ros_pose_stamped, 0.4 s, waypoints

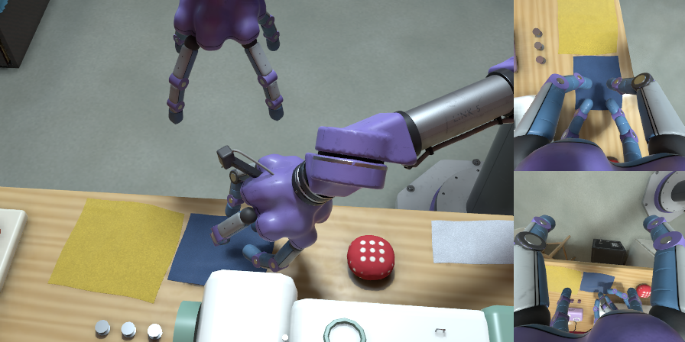R 709 -204 934, 0 0 -100, -19 98 0, 195, tips 0 -110 179, 109 0 179, 0 109 179, -109 0 179. L 820 0 836, 35 -41 -84, -15 -91 39, 45, tips 0 32 179, 32 0 179, 0 -32 179, -32 0 179. Camera 1055 424 1639, -32 -50 -80, -82 57 -3
right_pose: {position: {x: 0.7086, y: -0.2037, z: 0.9338}, orientation: {x: -0.097, y: 0.995, z: 0.000, w: 0.000}}
right_gripper: {position: 0.1954}
right_thumb: {thumb_x: 0.0000, thumb_y: -0.1096, thumb_z: 0.1789}
right_index: {index_x: 0.1094, index_y: 0.0000, index_z: 0.1790}
right_middle: {middle_x: 0.0000, middle_y: 0.1094, middle_z: 0.1790}
right_ring: {ring_x: -0.1094, ring_y: 0.0000, ring_z: 0.1790}
left_pose: {position: {x: 0.8202, y: 0.0002, z: 0.8355}, orientation: {x: 0.958, y: -0.036, z: 0.192, w: 0.209}}
left_gripper: {position: 0.0448}
left_thumb: {thumb_x: 0.0000, thumb_y: 0.0322, thumb_z: 0.1786}
left_index: {index_x: 0.0324, index_y: 0.0000, index_z: 0.1786}
left_middle: {middle_x: 0.0000, middle_y: -0.0322, middle_z: 0.1786}
left_ring: {ring_x: -0.0323, ring_y: 0.0000, ring_z: 0.1786}

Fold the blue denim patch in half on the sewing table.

right_pose: {position: {x: 0.7086, y: -0.2036, z: 0.9337}, orientation: {x: -0.097, y: 0.995, z: 0.000, w: 0.000}}
left_pose: {position: {x: 0.8241, y: 0.0037, z: 0.7895}, orientation: {x: 0.958, y: -0.035, z: 0.193, w: 0.209}}
left_gripper: {position: 0.0451}
left_thumb: {thumb_x: 0.0000, thumb_y: 0.0328, thumb_z: 0.1789}
left_middle: {middle_x: 0.0000, middle_y: -0.0323, middle_z: 0.1786}
left_ring: {ring_x: -0.0323, ring_y: 0.0000, ring_z: 0.1785}
